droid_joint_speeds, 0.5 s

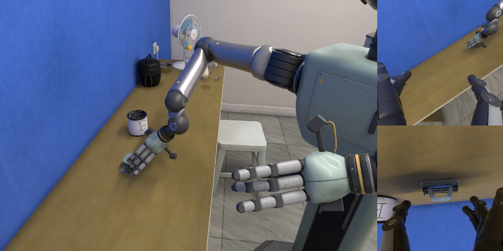R joints 109 90 -136 121 -55 -56 73, 430 -572 69, 42 -55 -73, 79 61 0, 123, tips 0 -71 145, 23 104 128, 0 69 147, -23 54 146. L joints 60 46 -31 138 -66 -11 168, 479 11 392, 46 -79 -40, -86 -28 -43, 116, tips 0 67 145, 23 -103 129, 0 -67 146, -23 -103 129. Torso joints 679. Camera 795 233 724, -51 -69 -52, -80 60 1

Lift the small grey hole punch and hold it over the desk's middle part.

[-0.13, -0.09, -0.06, -0.18, 0.35, 0.05, -0.18, 0.03, 0.000, 0.000, 0.000, 0.000, 0.000, 0.000, 0.000, 0.000, 0.000, 0.000, 0.000, 0.000, 0.00, 0.00, 0.00, 0.00, 0.00, 0.00, 0.00, 0.07, 0.000, 0.000, 0.000, 0.000, 0.000, 0.000, 0.000, 0.000, 0.000, 0.000, 0.000, 0.000, 0.000]
